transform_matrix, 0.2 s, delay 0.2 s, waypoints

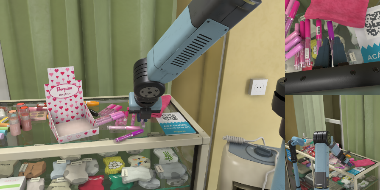R 384 646 1000, 50 40 -77, 63 -78 0, 11. Camera -213 253 1324, 79 52 -33, 56 -83 3
matrix: 0.596 0.630 0.499 0.384 0.483 -0.777 0.404 0.646 0.642 0.000 -0.767 1.000; gripper: 0.011

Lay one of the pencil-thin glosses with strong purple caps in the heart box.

matrix: 0.594 0.624 0.508 0.384 0.475 -0.782 0.404 0.646 0.649 0.001 -0.761 1.010; gripper: 0.000
